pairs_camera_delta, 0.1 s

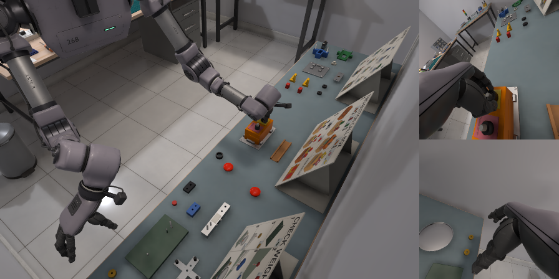R -295 253 705, 8 75 66, -76 48 -45, 96, tips 15 -12 123, 26 105 124, 5 106 125, -16 106 122, -40 102 103. L 241 -94 1222, 3 69 72, -9 72 -68, 24, tips 15 -29 124, 22 -67 125, 5 -68 124, -11 -40 64, -27 -38 58. Base. Camera 1720, -2 -68 -73

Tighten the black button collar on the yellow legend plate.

R: position x=+0 y=+0 z=+0 | L: position x=+0 y=+0 z=+0 rotation rx=+1.1 ry=+16.7 rz=+17.9 grip=-16 thumb thumb_x=+3 thumb_y=-28 thumb_z=-11 index index_x=-1 index_y=+16 index_z=-5 middle middle_x=+0 middle_y=+15 middle_z=-6 ring ring_x=+0 ring_y=+0 ring_z=-3 little little_x=+0 little_y=+0 little_z=-2
